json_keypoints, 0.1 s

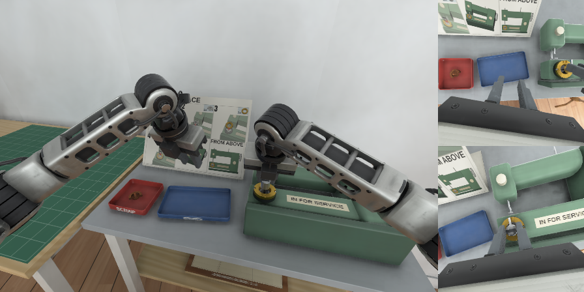R 566 -27 159, 43 -3 -90, -6 -100 0, 23. L 540 166 205, 40 -11 -91, -27 -96 0, 30. Camera 129 17 497, 85 16 -50, 18 -98 0
{"right": {"points": [514.5, -23.7, 266.8, 567.3, -5.5, 158.5, 564.9, -48.2, 158.6]}, "left": {"points": [491.6, 179.4, 313.9, 533.1, 142.0, 204.8, 546.7, 189.7, 204.9]}}

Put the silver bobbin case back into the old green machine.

{"right": {"points": [514.8, -23.6, 267.1, 567.0, -16.9, 158.8, 565.8, -36.9, 158.8]}, "left": {"points": [491.7, 179.3, 313.8, 533.2, 141.9, 204.8, 546.7, 189.7, 204.8]}}
